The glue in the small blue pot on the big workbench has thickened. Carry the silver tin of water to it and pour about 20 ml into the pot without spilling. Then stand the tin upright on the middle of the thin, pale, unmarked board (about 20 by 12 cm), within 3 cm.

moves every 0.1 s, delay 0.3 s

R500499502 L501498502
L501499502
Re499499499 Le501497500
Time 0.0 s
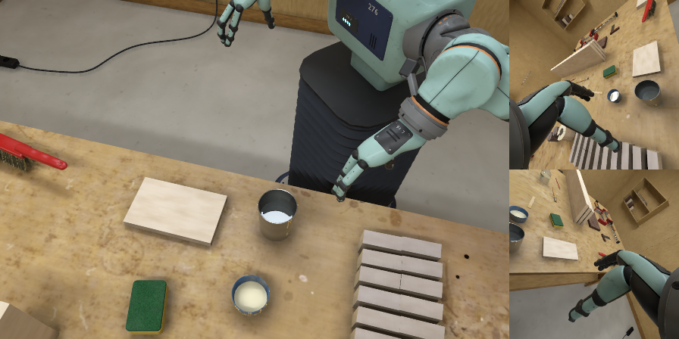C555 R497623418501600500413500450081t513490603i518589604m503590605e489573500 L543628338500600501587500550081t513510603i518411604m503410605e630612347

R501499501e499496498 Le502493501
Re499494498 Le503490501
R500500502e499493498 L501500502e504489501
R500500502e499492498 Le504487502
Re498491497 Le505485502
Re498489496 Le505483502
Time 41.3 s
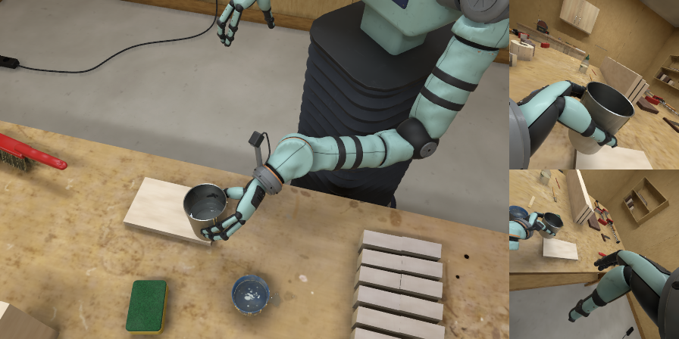C555 R497623418501600500413501450081t513490603i518589604m503590605e487554495 L475672349405532496496502600071t512505605i518422606m503421606e586669392

L481504516
L483504515
L487504512
L489504510
L490504509
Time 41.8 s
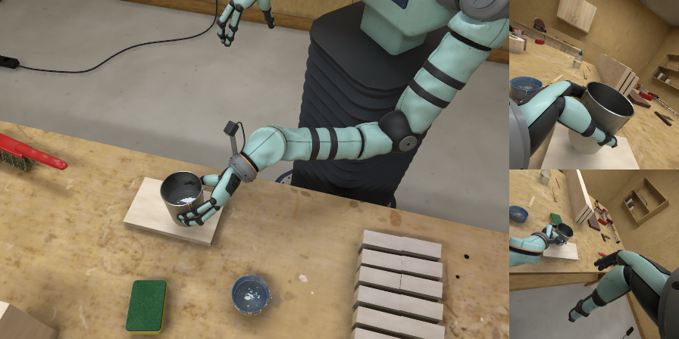C555 R497623418501600500413500450081t513490603i518589604m503590605e487554495 L464674357405532497497502600071t512505605i518422606m503421606e578667395

L493503508
L495503507
L496503505
L497502504
L498501503e496497498
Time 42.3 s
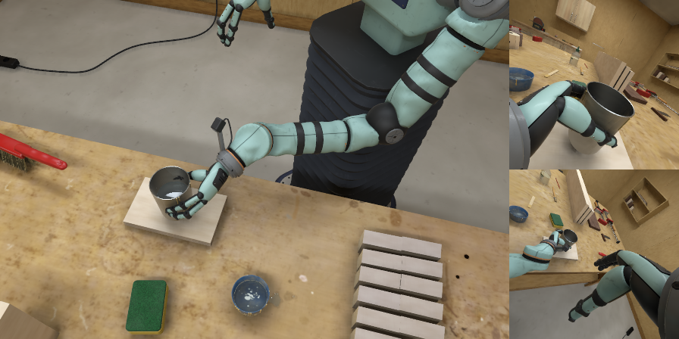C555 R497623418501600500413500450081t513490603i518589604m503590605e487554495 L458678362405532497497502600071t512505605i518422606m503421606e571665399

L499500502t502475503i499519501e497498497
L501500502e498499499
hold
L501498501t502475502i499521500
hold
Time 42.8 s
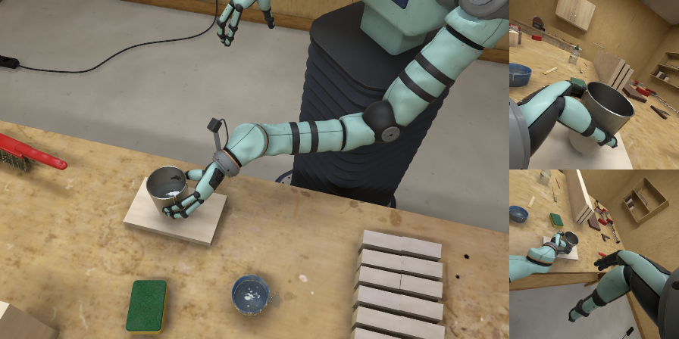C555 R497623418501600500413501450081t513490603i518589604m503590605e487554495 L457680363405532497497502600072t512505605i517421606m503421606e570665399

hold
L501498501
L501499501
L501500501
L501501500500500501500
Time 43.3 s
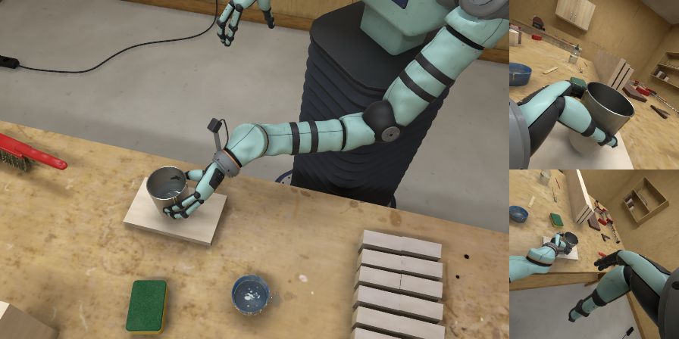C555 R497623418501600500413501450081t513490603i518589604m503590605e487554495 L457680363405532497497502600071t512505605i517422606m503422606e570664399

L501502500
L501502500500500501500
L501502501
L501502501500500501500
L501501501
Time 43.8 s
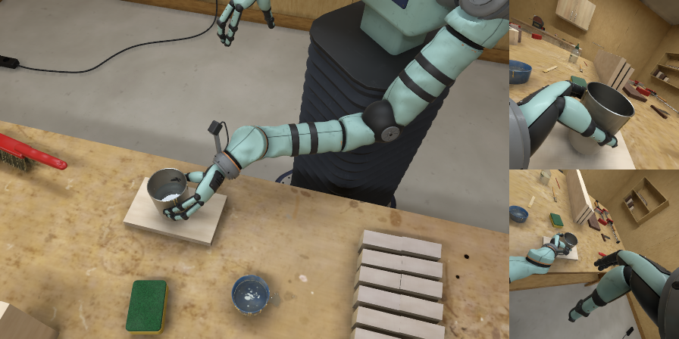C555 R497623418501600500413501450081t513490603i518589604m503590605e487554495 L456682363405531497497502600071t512505605i517422606m503422606e569664399

L501501501501500501500
hold
L501499501
hold
hold
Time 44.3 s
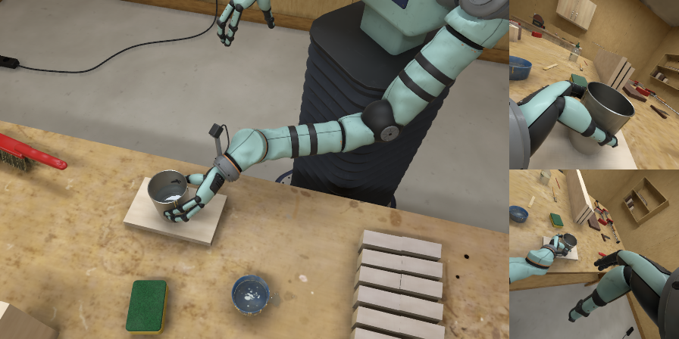C555 R497623418501600500413500450081t513490603i518589604m503590605e487554495 L456683363405530497497501600071t513505605i517422606m503422606e569664400

L501500501t501488502i500510501m500505500
Lt499500500i499500500m500501500
Lt500501500i500499500m500499500
Lt499501500i499499500m500498500
Lt500501500i500499500m500498500
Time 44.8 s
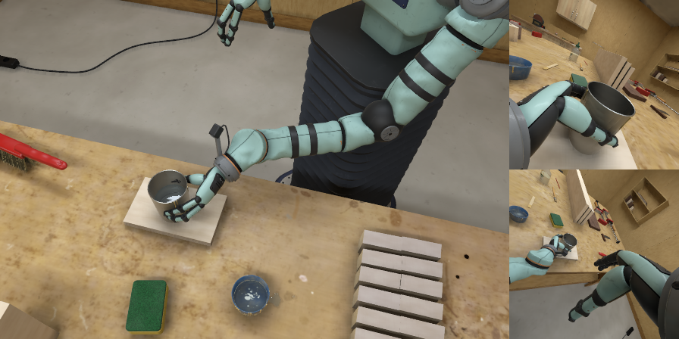C555 R497623418501600500413500450081t513490603i518589604m503590605e487554495 L456683363405530497497501600073t513506604i518421606m504421606e569664400

Lt500501500i500498500m500497500
Lt500507496i500491497m500488498
Lt499514492i500483492m500483494
Lt500515491i501482491m500484493
Lt499508495i501489494m500490494
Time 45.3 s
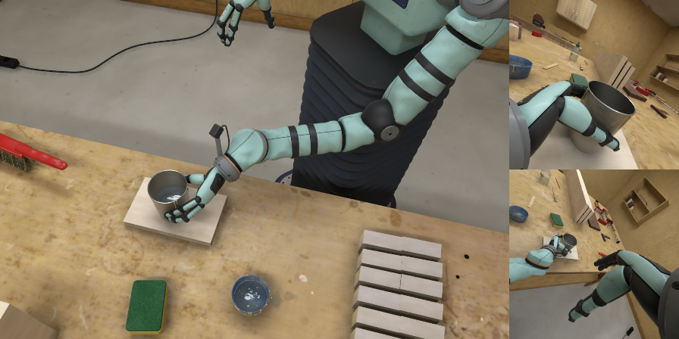C555 R497623418501600500413500450081t513490603i518589604m503590605e487554495 L456684363405530497497501600080t513510604i517417606m503418606e569664400

Lt500502499m500495497
hold
Lt500499501
L501498500
hold
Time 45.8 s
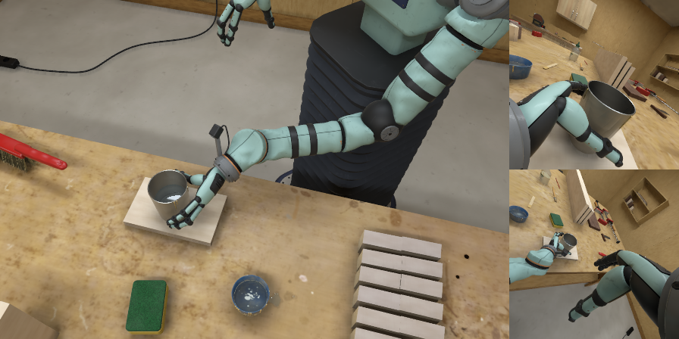C555 R497623418501600500413500450081t513490603i518589604m503590605e487554495 L456684363405530497497501600081t512522597i518400597m503399599e569664400

hold
hold
L503497501
L505497501
L509496501
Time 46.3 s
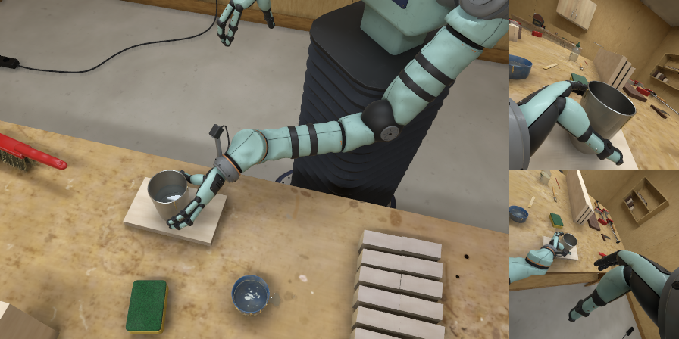C555 R497623418501600500413501450081t513490603i518589604m503590605e487554495 L456684363405530497497501600081t512522597i518400597m503399599e569664400

L512494501
L515493501
L516492502
L517491501
L518490500e516506497
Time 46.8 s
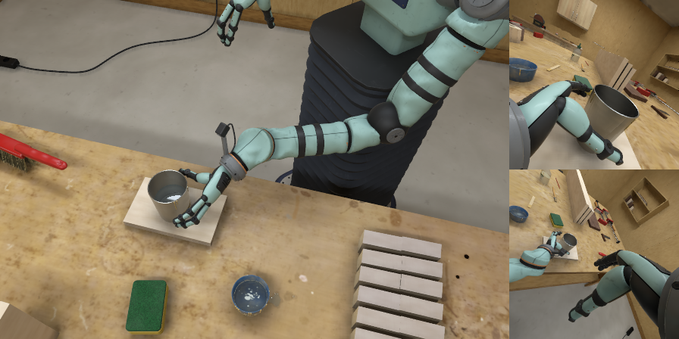C555 R497623418501600500413501450081t513490603i518589604m503590605e487554495 L461682363405530497497500600081t512522597i518400597m503399599e574667400

L518489501e517506497
L518488502e516506499
L517488502e514505499
L515488501
L513489501
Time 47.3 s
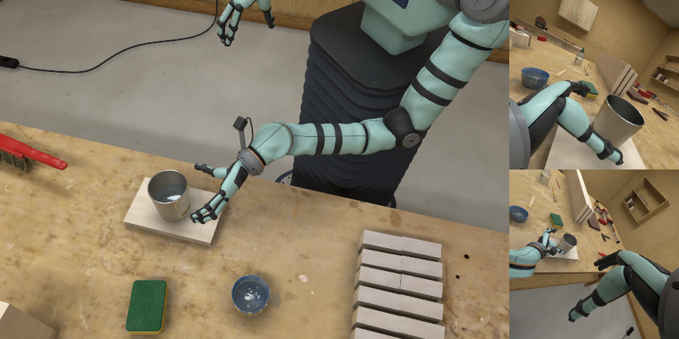C555 R497623418501600500413501450081t513490603i518589604m503590605e487554495 L470678363405530497497500600081t512522597i518400597m503399599e582670400

L511489502
L509490502
L507492501
L505494501
L503495501
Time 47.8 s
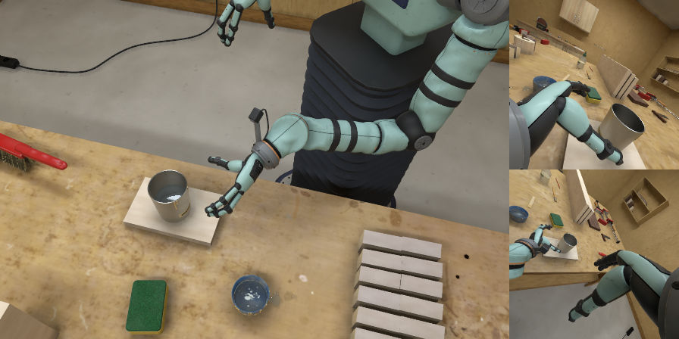C555 R497623418501600500413501450081t513490603i518589604m503590605e487554495 L477672364405530497497500600081t512522597i518400597m503399599e589673400

hold
hold
hold
hold
hold
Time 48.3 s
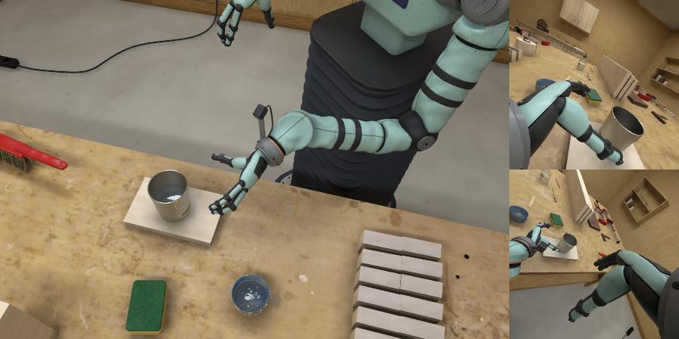C555 R497623418501600500413501450081t513490603i518589604m503590605e487554495 L479670364405530497497500600081t512522597i518400597m503399599e590673400

hold
hold
hold
hold
hold
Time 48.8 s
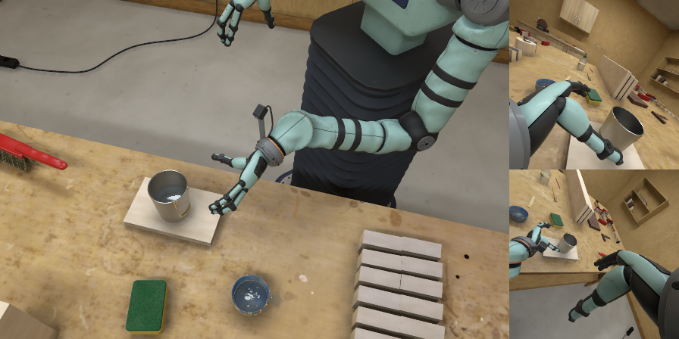C555 R497623418501600500413500450081t513490603i518589604m503590605e487554495 L479670364405530497497501600081t512522597i518400597m503399599e590673400

hold
hold
hold
hold
hold
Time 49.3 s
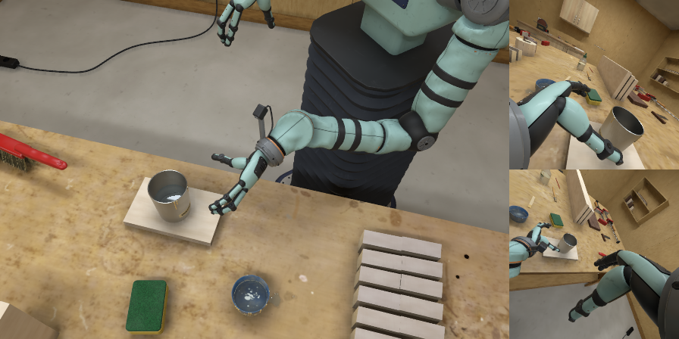C555 R497623418501600500413500450081t513490603i518589604m503590605e487554495 L479670364405530497497501600081t512522597i518400597m503399599e590673400

hold
hold
